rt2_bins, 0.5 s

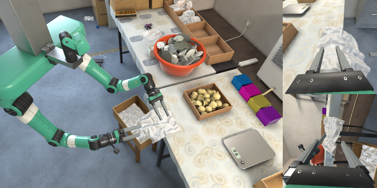R 479 61 738, 66 75 -10, -6 -8 -99, 80. L 571 208 755, 71 -41 -57, -49 -87 0, 40. Base. Camera 739 -449 1768, -28 57 -77, 89 46 2

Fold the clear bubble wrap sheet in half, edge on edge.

0 166 172 127 134 125 127 0 128 128 128 128 128 128 128 128 128 128
